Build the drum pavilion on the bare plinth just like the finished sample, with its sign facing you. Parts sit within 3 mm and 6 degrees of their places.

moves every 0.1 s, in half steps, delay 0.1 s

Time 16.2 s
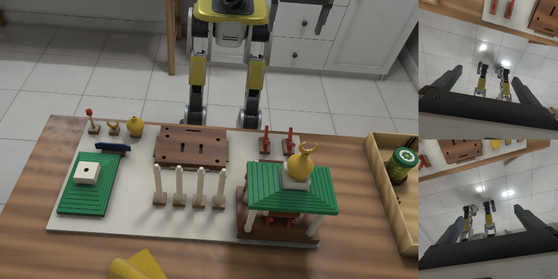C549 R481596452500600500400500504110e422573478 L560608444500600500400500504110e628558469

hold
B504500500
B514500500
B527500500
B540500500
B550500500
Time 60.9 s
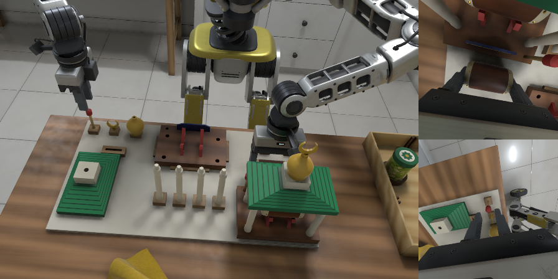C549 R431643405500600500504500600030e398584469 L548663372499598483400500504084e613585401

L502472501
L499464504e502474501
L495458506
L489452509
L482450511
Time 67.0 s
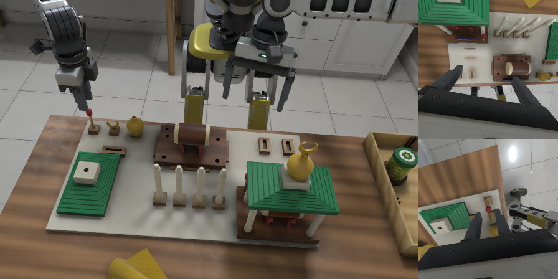C549 R431643406500600500504500600030e398584469 L535617386490596474405498531110e613564403

L587470488492528501500
L579472488493526502500
L567476489493522502500
L548484494494516500500
L528490498497508500500
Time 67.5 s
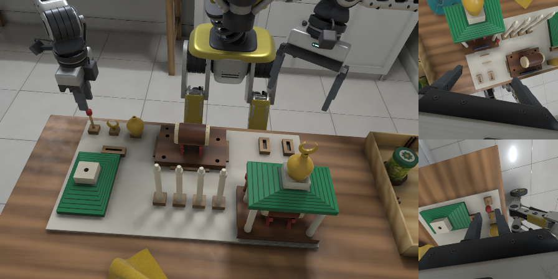C549 R431643406500600500504500600030e398584469 L555610383482594471414500552110e634567417

L513496500500504500500
hold
L500500500
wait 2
R500504500
R500508500
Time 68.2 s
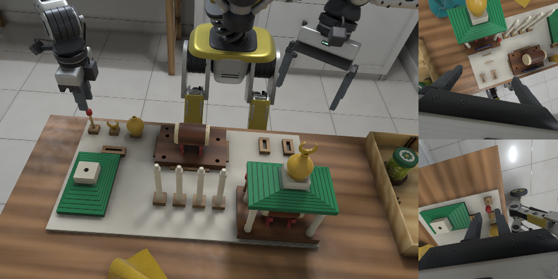C549 R431643405500600500504500600030e398584469 L556609383481594471415500553110e635567418

R500516503
R500520503500500500503
R499524502
R500526500500500500494
R500524500
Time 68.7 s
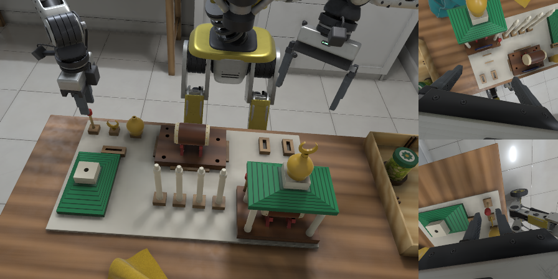C549 R431648406500600500504500600033e398585469 L556609383481594471415500553110e635567418

R500522500
R500516500
R500510500
hold
hold
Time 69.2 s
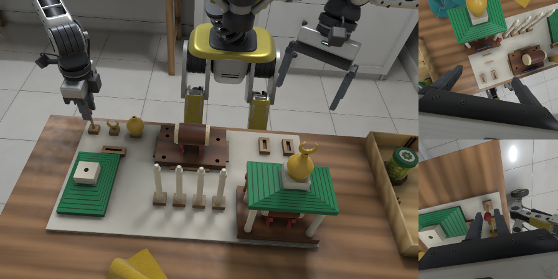C549 R431653406500600500504500600027e398585469 L556609383481594471415500553110e635567418

R500500500
hold
R500500500500500500473
hold
hold
hold
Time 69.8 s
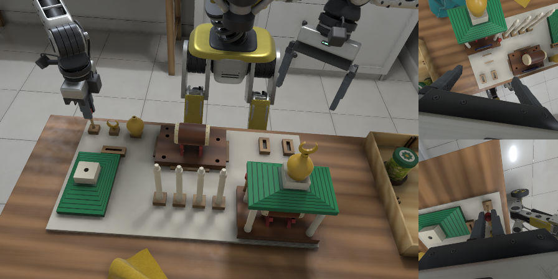C549 R431653406500600500504500600014e398585469 L556609383481594471415500553110e635567418

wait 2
R500498500
R500494500
R500486500
R500480500
R502472501
R504464501
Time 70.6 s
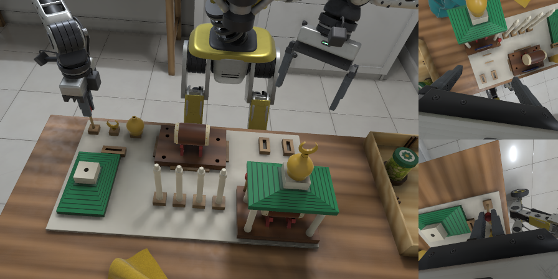C549 R431649406500600500504500600014e398585469 L556609383481594471415500553110e635567418

R510454501
R517446499
R527442499
R537444500
R548456502
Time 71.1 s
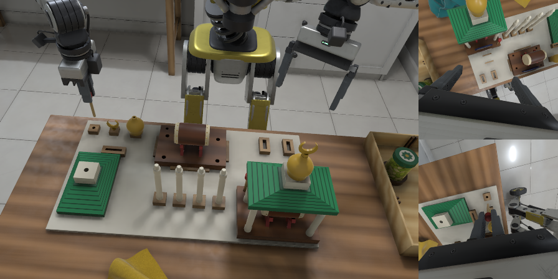C549 R436635406500600500504500600014e398584466 L556609383481594471415500553110e635567418

R561468502e505492460
R574478503
R582484502e514488438 Le500500500
R585494502
R584500501
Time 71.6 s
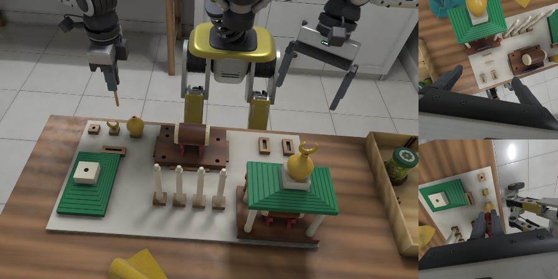C549 R455628407499600500504500600014e402581451 L556609383481594471415500553110e635567418

R584510501
R581516501
R571522500
R558526500
R540530500
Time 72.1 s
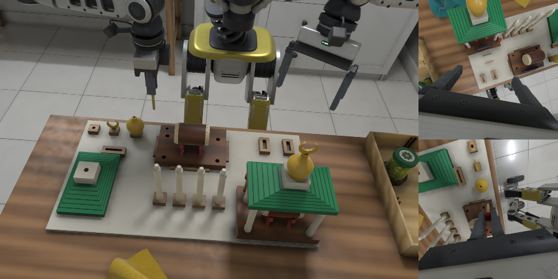C549 R476632407499600501504499600014e411583432 L556609383481594471415500553110e635567418

R523534501e510508482
R509538502
R502538501
R497534500
R498526499
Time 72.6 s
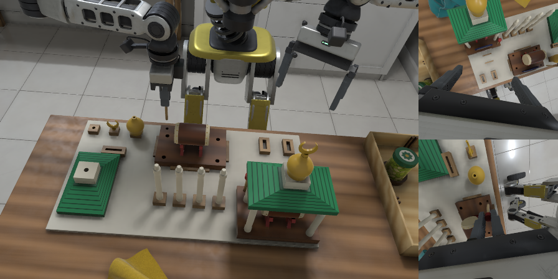C549 R481642407500600501504499600014e412586430 L556609383481594471415500553110e635567418

R500518500
R500512500
R500508500
R500506500
hold
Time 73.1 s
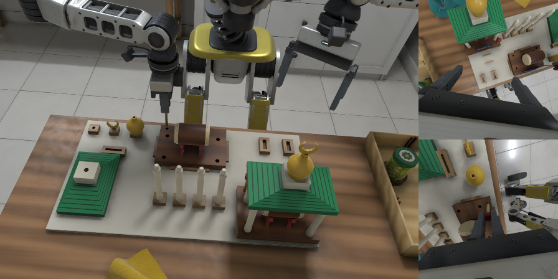C549 R481646407500600500504500600014e412588430 L556609383481594471415500553110e635567418

hold
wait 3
R501500498
hold
R503502497
R503504497
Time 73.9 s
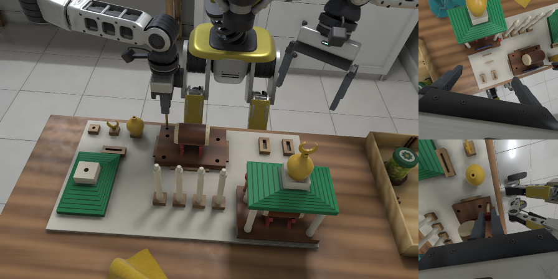C549 R481646407500600500504500600014e413588429 L556609383481594471415500553110e635567418

hold
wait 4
R500502500
R500504500
R500506500
R500506500
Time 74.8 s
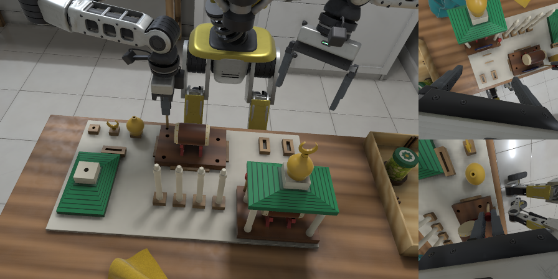C549 R481647406500600500504500600014e413589429 L556609383481594471415500553110e635567418

R500506500
R500506500
hold
hold
hold
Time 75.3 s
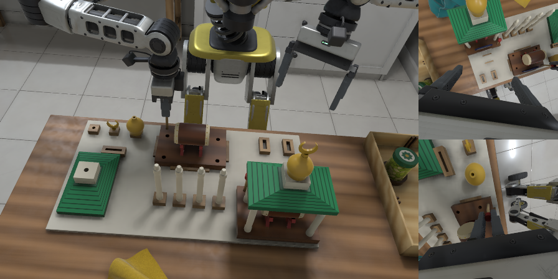C549 R481648406499600500504500600014e413589429 L556609383481594471415500553110e635567418

hold
R500502500
R500504500
R500506500
R500508500
R500508500
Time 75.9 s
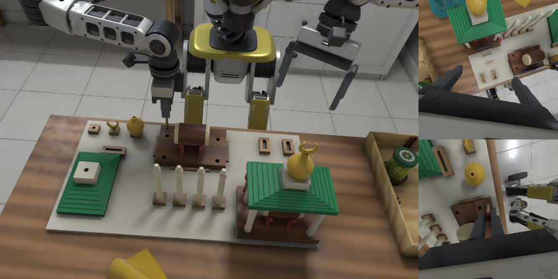C549 R481649406500600500504500600014e413590429 L556609383481594471415500553110e635567418

R501508498
R501506498
R500504500
hold
hold
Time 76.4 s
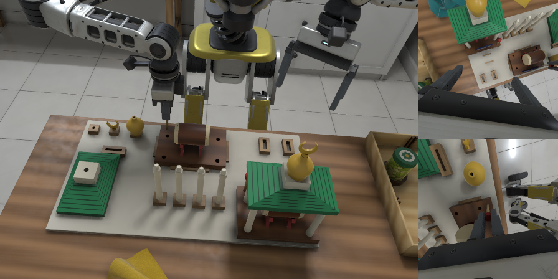C549 R481651406500600500504500600014e413590429 L556609383481594471415500553110e635567418

hold
R500500500500500500515
hold
hold
hold
hold
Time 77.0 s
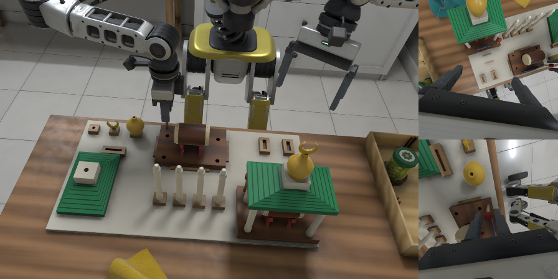C549 R481651406500600500504500600029e413590429 L556609383481594471415500553110e635567418

hold
R500494500
R500488500
R500480500
R500472497
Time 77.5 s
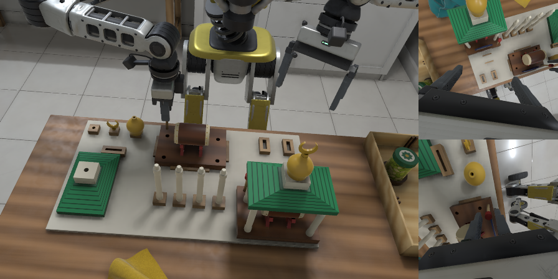C549 R481649406500600500504500600029e413589429 L556609383481594471415500553110e635567418

R498460496500496500500
R498450490500492500500
R497444482500488500500
R497442473500484500500
R499450467500478500500e509474489
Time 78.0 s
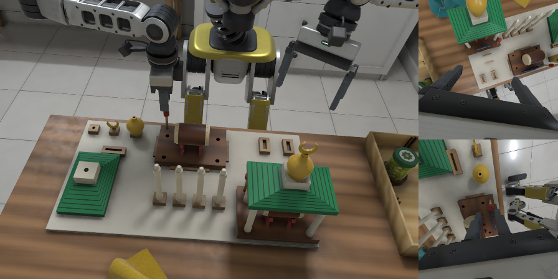C549 R481636403500600500497500600029e413584428 L556609383481594471415500553110e635567418

R500462463500472500500
R500476463500470500500
R500488463500468500500
R500496460500466500500
R500500460500466500500
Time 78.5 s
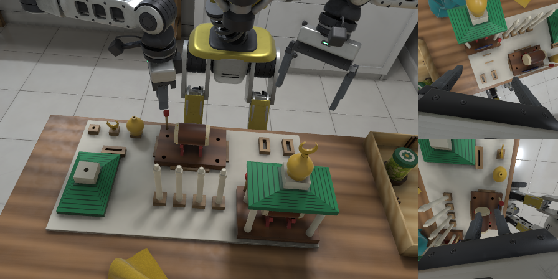C549 R480629393500600500469500595029e416581425 L556609383481594471415500553110e635567418

R500498460500466500500
R500496463499466502500
R501498462499466502500
R501498462498466499504
R502496464498466499500
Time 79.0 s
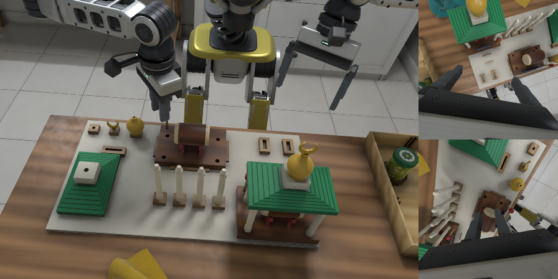C549 R480628382500600500440500580029e420581420 L556609383481594471415500553110e635567418

R502494464500466500500
R501494462500466500500
R500496460500466500500
R500498460499466502500
R499498462499466502503
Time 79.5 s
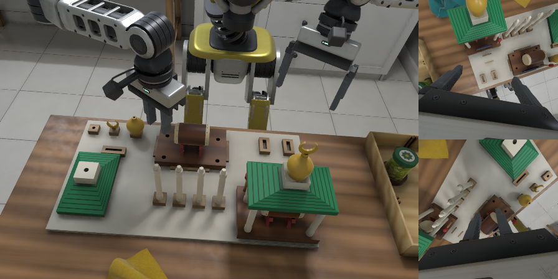C549 R481627372500600500418500557033e425581416 L556609383481594471415500553110e635567418

R499498462500466500500
R499498462500466500496e520492486
R501498462498464499500 Le499496502
R503496463498466499500
R502498464500468500500
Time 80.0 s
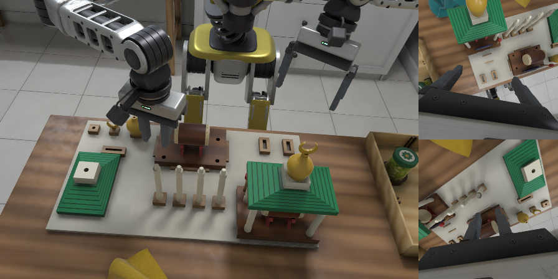C549 R481626361500600500404500527032e431579412 L556609383481594471415500553110e635567418

R500502466499470502500
R501508472499476502500
R501512480500482500500
R502518489500490500500
R502520494
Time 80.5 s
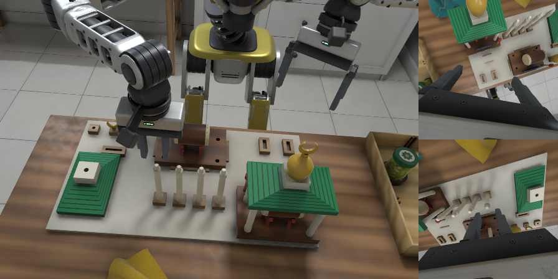C549 R481628354500600500400500504032e435581409 L556609383481594471415500553110e635567418

R500516497
R498510499
hold
R500502500
hold
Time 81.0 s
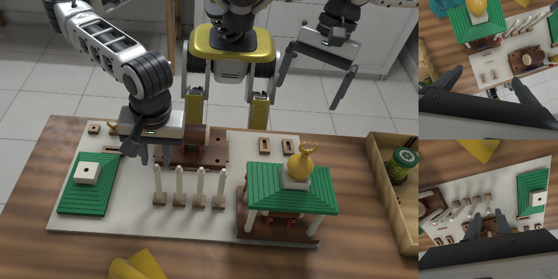C549 R481631353500600500400500504032e435582409 L556609383481594471415500553110e635567418

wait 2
R500504500
R499508502500500500503
R500514503
R500520503500500500495
R500524500
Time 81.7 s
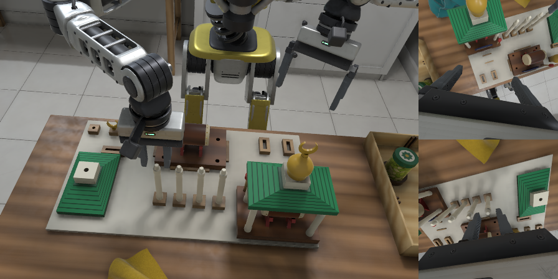C549 R481633354500600500400500504035e435583409 L556609383481594471415500553110e635567418

R498524499500500500492
R500524500
R500522500
R500514500
R500508500
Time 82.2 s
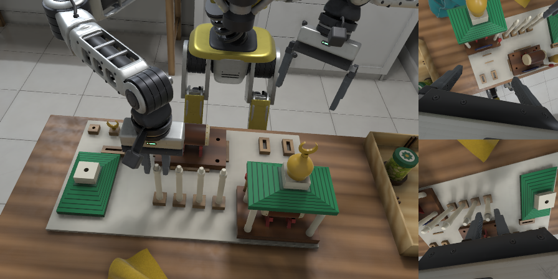C549 R481640354499600500400499504027e435586409 L556609383481594471415500553110e635567418

R500504500
hold
hold
R500500500500500500473
hold
hold
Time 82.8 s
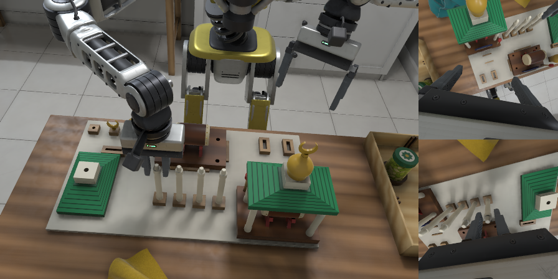C549 R481640354500600500400500504015e435586409 L556609383481594471415500553110e635567418

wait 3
R501498498
R501494498
R501486498
R500480500
R497474503
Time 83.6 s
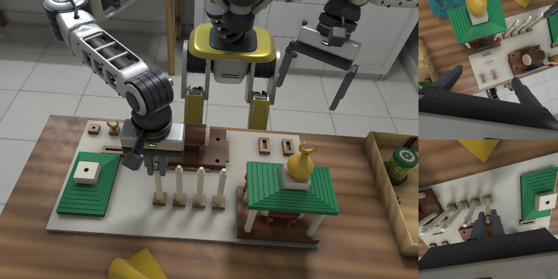C549 R481638353500600500400500504015e435585409 L556609383481594471415500553110e635567418

R496468507
R497462519
R495462533
R494470550
R494478566
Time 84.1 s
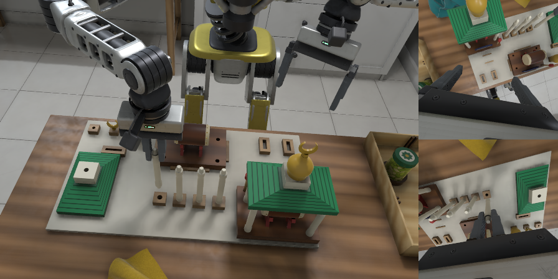C549 R480629359500600500400500504015e430581412 L556609383481594471415500553110e635567418

R496488575
R498494582
R499500584
R501502582
R503504579
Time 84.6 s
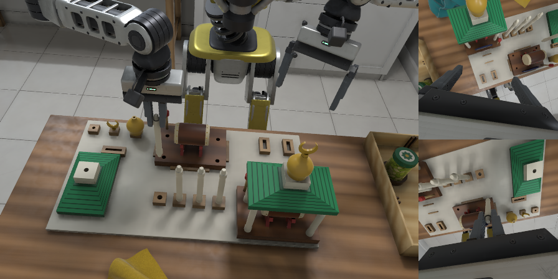C549 R479627380499600499400499504015e419581421 L556609383481594471415500553110e635567418

R506506576
R508508567
R508510555e488496514
R507512538
R505516522
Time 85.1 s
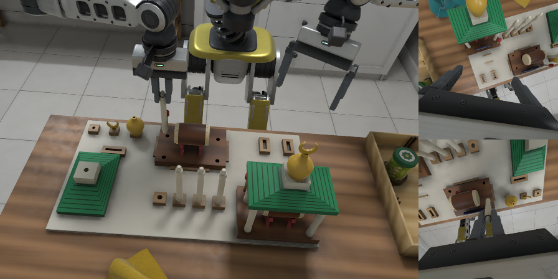C549 R481629398499600500400499504015e415581426 L556609383481594471415500553110e635566418

R502520510
R500518503
R500514500
R500510500
R500506500
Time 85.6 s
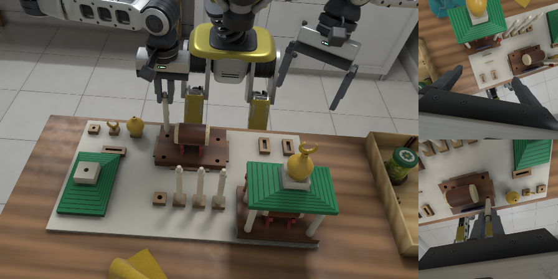C549 R482633400499600500400499504015e415583427 L556609383481594471415500553110e635566418

R500504500
hold
hold
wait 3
R501502498
R501504498
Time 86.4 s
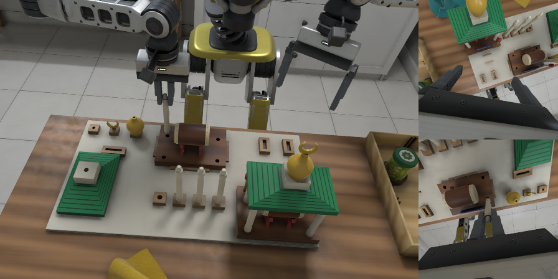C549 R482634400500600500400500504015e415584426 L556609383481594471415500553110e635566418

R500506500
R498506499
R501506498
R501508498
R500506500
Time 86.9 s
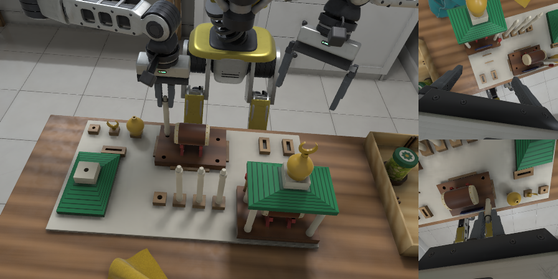C549 R482636400499600500400499504015e415584426 L556609383481594471415500553110e635566418

R500504500
hold
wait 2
R500502500
R500504500
R500508500
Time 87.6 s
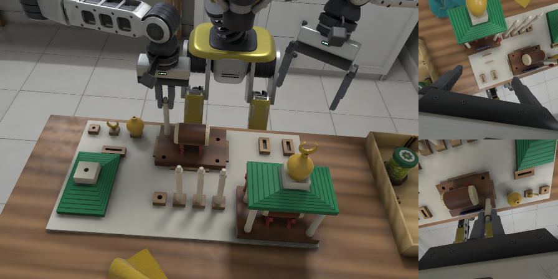C549 R482637400499600500400499504015e415585426 L556609383481594471415500553110e635566418

R500508500
R499508502
R500508500
R500506500
R500504500
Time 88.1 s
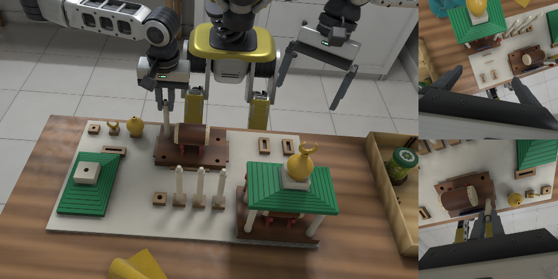C549 R482639400500600500400500504015e415586426 L556609383481594471415500553110e635566418

hold
hold
R500502500500500500515
R500502500500500500513
hold
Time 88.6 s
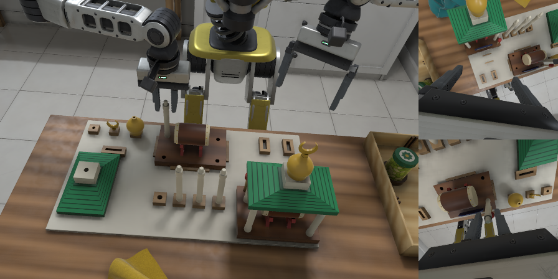C549 R482639400499600500400500504028e415586426 L556609383481594471415500553110e635566418

hold
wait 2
R500494500
R500488500
R501480498
R501470498
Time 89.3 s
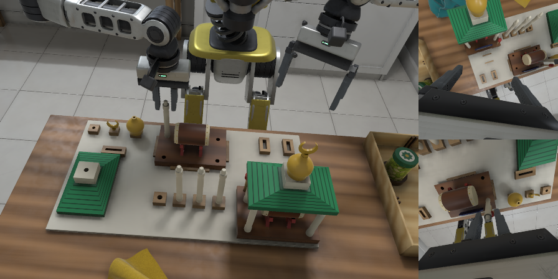C549 R482637400499600500400499504028e415585426 L556609383481594471415500553110e635566418

R503462497
R505460491
R515462479
R524468466
R536476449
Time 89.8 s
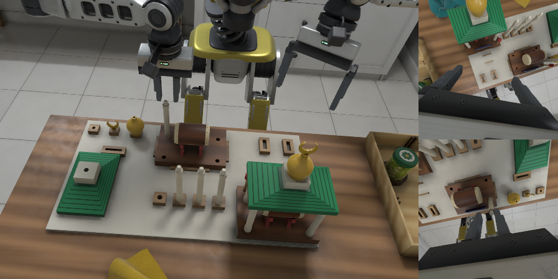C549 R485627395500600500400500504028e419581422 L556609383481594471415500553110e635566418

R546484437
R553492429
R555498424e563490454
R555502421
R558502420
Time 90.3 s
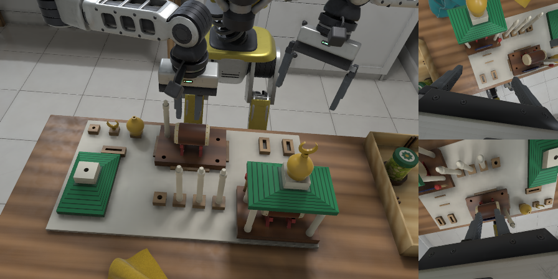C549 R499624376499600501400499504028e436579409 L556609383481594471415500553110e635566418

R556502419
R552504421
R550506430
R544512440
R532522456
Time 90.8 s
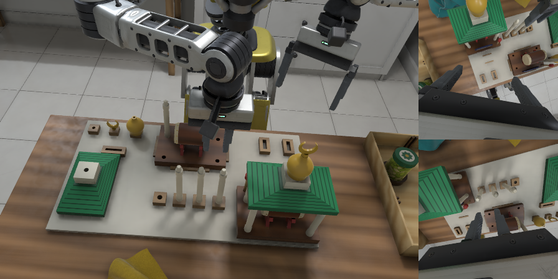C549 R513626356499600501400499504028e457578401 L556609383481594471415500553110e635566418

R519532472
R507538485
R502538494
R501536498
R500532500
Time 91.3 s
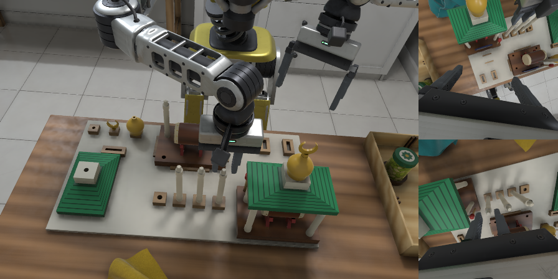C549 R516635352499600500400499504028e462583400 L556609383481594471415500553110e635566418

R500526500
R498520499
R500514500
R499510502
hold
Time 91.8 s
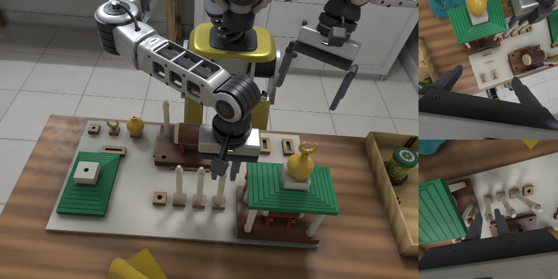C549 R516640352499600500400499504028e462585400 L556609383481594471415500553110e636566418

R500502500
hold
hold
R500500500500500500472
hold
hold
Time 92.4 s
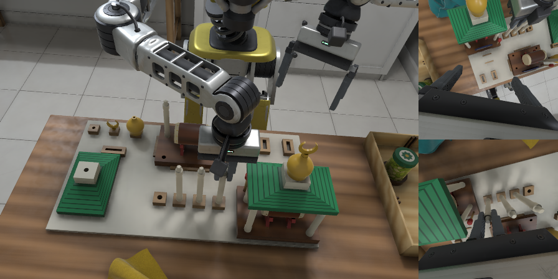C549 R516640352500600500400500504015e462586400 L556609383481594471415500553110e636566418

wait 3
R500496500
R500492500
R500486500
R500482500
R500474503
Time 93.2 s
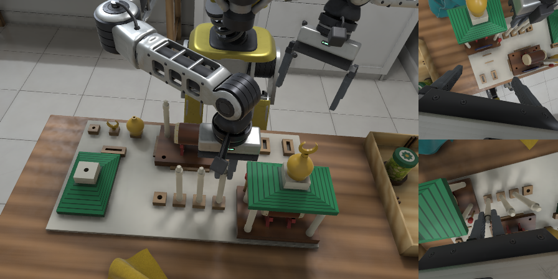C549 R516638352500600500400500504015e461584400 L556609383481594471415500553110e635566418

R502468507
R503464518
R504466532
R504472551
R505478565
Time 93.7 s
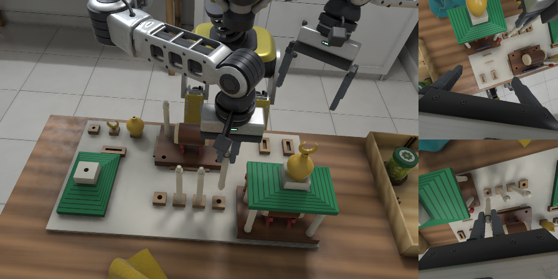C549 R517629360500600499400500504015e457580401 L556609383481594471415500553110e636566418

R503488576
R502496581
R499500581
R497502580
R497504577
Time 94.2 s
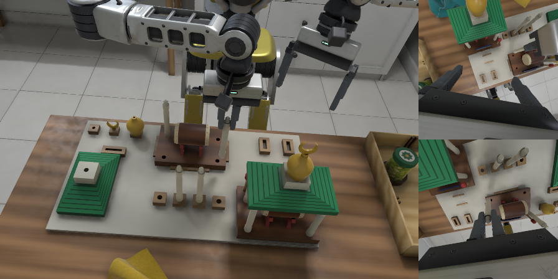C549 R517627381500600499400500504015e448580403 L556609383481594471415500553110e636566418

R497504574
R496506566
R496508557
R497512540
R499516523
